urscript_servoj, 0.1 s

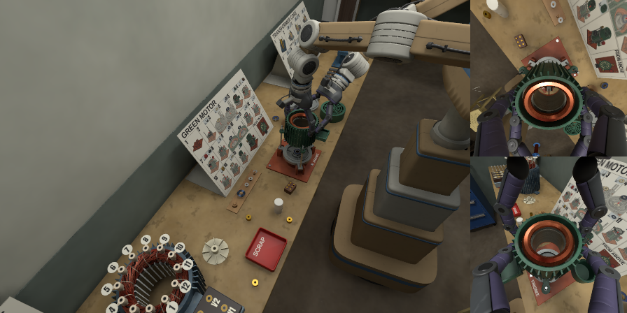R joints 55 -10 -74 58 -23 -27 148, 491 186 209, 46 66 -59, 82 -57 0, 102, tips 0 -60 147, 0 58 147. L joints 97 6 -126 49 -65 30 -78, 511 216 215, -2 -4 -100, 82 -57 1, 102, tips 0 59 147, 0 -59 147. Torso joints 661. Base. Camera 383 916 862, 32 -57 -76, -91 -40 -9
servoj([0.9599, -0.1679, -1.2995, 1.0186, -0.4006, -0.4733, 2.5858]) # right
rq_move(49) # right
set_thumb([0.000, -0.060, 0.147]) # right
set_index([0.000, 0.058, 0.147]) # right
servoj([1.6952, 0.1085, -2.2072, 0.8523, -1.1346, 0.5306, -1.3593]) # left
rq_move(49) # left
set_thumb([0.000, 0.059, 0.147]) # left
set_index([0.000, -0.059, 0.147]) # left
set_torso([0.661])
set_base([0.000, 0.000, 0.0000])

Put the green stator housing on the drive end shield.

servoj([0.9575, -0.1641, -1.2850, 1.0277, -0.4120, -0.4761, 2.5736]) # right
rq_move(79) # right
set_thumb([0.000, -0.019, 0.143]) # right
set_index([0.000, -0.001, 0.136]) # right
servoj([1.7029, 0.1105, -2.2064, 0.8628, -1.1363, 0.5295, -1.3520]) # left
rq_move(78) # left
set_thumb([0.000, 0.020, 0.144]) # left
set_index([0.000, 0.001, 0.135]) # left
set_torso([0.636])
set_base([0.000, 0.000, -0.0001])
